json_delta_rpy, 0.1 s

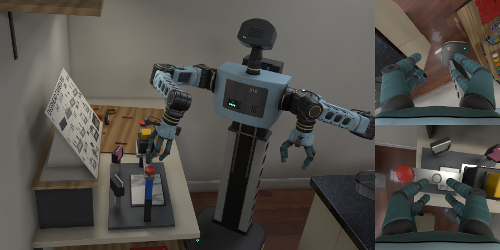R 609 -160 272, 23 -24 -94, -72 -70 0, 32, tips 18 -24 131, 19 24 131, -19 24 131, -19 -24 131. L 361 301 280, 0 0 -100, 0 -100 0, 60, tips 19 38 131, 19 -38 131, -19 -37 131, -19 38 131. Base. Camera 1579 399 978, -81 -37 -46, -45 89 9

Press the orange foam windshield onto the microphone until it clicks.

{"right": {"position": {"x": -14.3, "y": 5.4, "z": 7.7}, "rotation": {"roll": -0.1, "pitch": -0.2, "yaw": -0.3}, "grip": 0.29}}
